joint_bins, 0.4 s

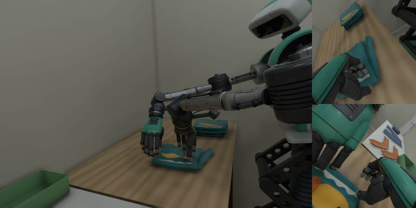R joints 82 -14 -83 35 106 -61 -60, 512 218 862, -1 4 -100, -15 99 4, 30, tips 15 24 124, 21 69 125, 4 70 125, -12 70 122, -28 72 109. L joints 69 78 -77 119 105 -57 -53, 382 215 862, -1 5 -100, -10 99 5, 30, tips 15 -24 125, 21 -69 125, 4 -70 125, -13 -70 121, -28 -72 109. Torso joints 245. Base. Camera 218 871 1160, 40 -90 -15, -92 -40 -6

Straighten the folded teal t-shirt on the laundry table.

137 167 118 187 120 145 178 81 128 128 128 128 128 128 128 128 128 128 128 128 128 128 128 131 132 131 135 124 137 151 80 128 128 128 128 128 128 128 128 128 128 128 128 128 128 128 128 128 128 128
